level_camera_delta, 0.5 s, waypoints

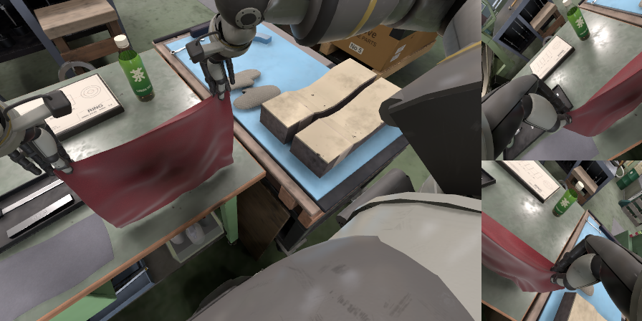R -45 308 361, 10 99 -13, -58 16 80, 0, tips 13 31 105, 20 40 105, 4 39 105, -10 38 102, -24 40 92. L -278 305 190, 9 99 -13, 58 -16 -80, 0, tips 11 -31 104, 14 -42 105, 4 -41 105, -10 -38 102, -23 -40 91. Camera 1307, 0 84 54, 100 0 0

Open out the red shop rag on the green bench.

R504493495499500500500t502521492i496490495m500495497r500501500l500500500 L505494494499500499500t503481493i502511496m500504498r500499500l500499500
